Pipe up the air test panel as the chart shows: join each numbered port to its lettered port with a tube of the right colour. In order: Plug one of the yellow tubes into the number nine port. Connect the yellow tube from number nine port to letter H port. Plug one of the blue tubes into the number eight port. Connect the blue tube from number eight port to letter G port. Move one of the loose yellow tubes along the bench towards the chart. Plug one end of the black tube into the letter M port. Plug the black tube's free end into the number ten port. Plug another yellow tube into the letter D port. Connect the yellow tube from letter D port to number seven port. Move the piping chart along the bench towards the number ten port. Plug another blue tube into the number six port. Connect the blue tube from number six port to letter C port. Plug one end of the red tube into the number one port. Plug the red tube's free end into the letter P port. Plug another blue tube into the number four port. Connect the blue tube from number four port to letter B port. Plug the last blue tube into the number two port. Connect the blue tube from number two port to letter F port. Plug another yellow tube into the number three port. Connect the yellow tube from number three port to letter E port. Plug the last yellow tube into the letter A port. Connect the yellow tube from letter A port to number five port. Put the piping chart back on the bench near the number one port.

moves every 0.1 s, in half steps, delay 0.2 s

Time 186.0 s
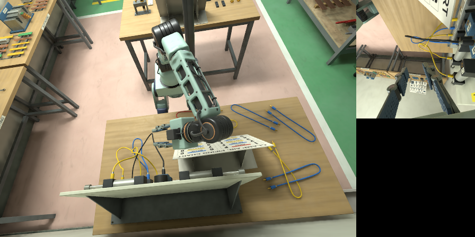C563 R461651305428567519510537407040e478595373

hold
B500501500
B500505500
B500509500
B500514500
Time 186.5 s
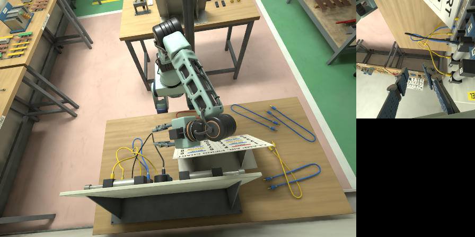C563 R461650305426565517511537408040e478595373

B500517500
B500521500
B499524500
B499527500
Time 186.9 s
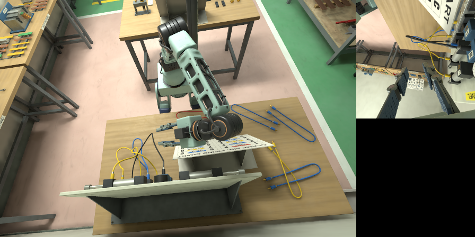C563 R466650306427566517511537408040e484595374

B500529500
B500532500
B500534500
B500536500
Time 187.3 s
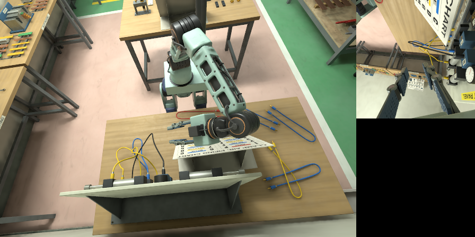C563 R478650307426566517511537408040e495595375

B500537500
B499538500
B499539500
B499539500
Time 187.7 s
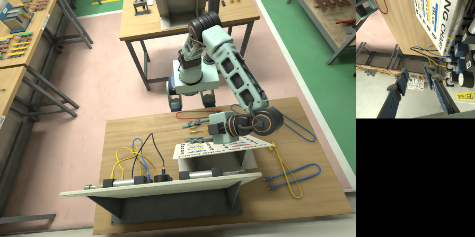C563 R493650308427566517511537408040e510595376

B500538500
B500538500
B500536500
B499534500
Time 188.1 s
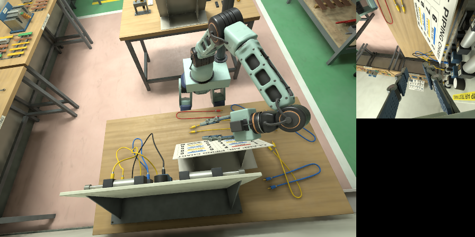C563 R510650310426566517511537408040e527595378

B499533500
B500531500
B500528500
B500525500
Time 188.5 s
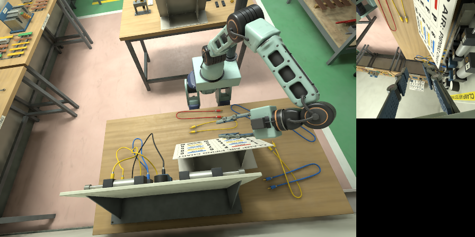C563 R525650311426566517511537408040e542595379

B500522500
B500518500
B500515500
B500512500
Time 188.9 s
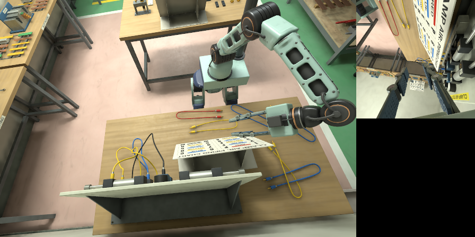C563 R535650312426565517511537408040e554595380

B500508500
hold
hold
R500516483501500502500
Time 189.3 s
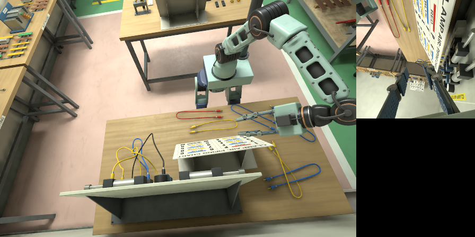C563 R542650312426565517511537408040e559595380

R505536465502498506500
R508552449504498507500
R504560444504498507500
R496568444507496508500
